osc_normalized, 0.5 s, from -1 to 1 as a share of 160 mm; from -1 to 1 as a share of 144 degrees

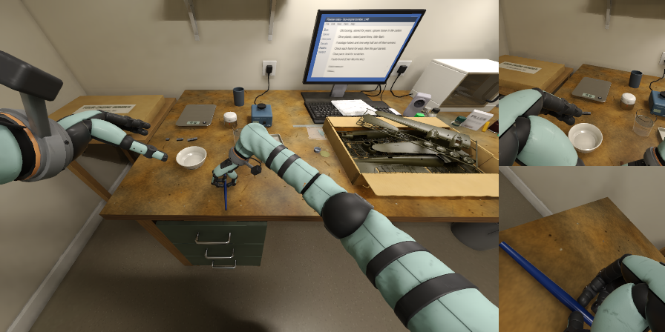R 596 88 -3, -9 -1 -100, -11 99 0, 2, tips 14 28 90, 15 49 91, 5 37 63. L 476 167 284, 46 -58 -67, -78 -62 1, 81, tips 13 10 103, 18 -89 104, 3 -89 105. Camera 256 2 451, 69 1 -72, 1 -100 0

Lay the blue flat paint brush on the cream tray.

[-0.001, 0.000, 0.056, 0.000, 0.000, 0.000, 0.99, 0.004, 0.010, -0.010, 0.008, -0.011, -0.010, 0.005, 0.000, -0.027, 0.000, 0.000, 0.000, 0.000, 0.000, 0.000, -1.00, 0.000, 0.000, 0.000, 0.000, 0.000, 0.000, 0.000, 0.000, 0.000]
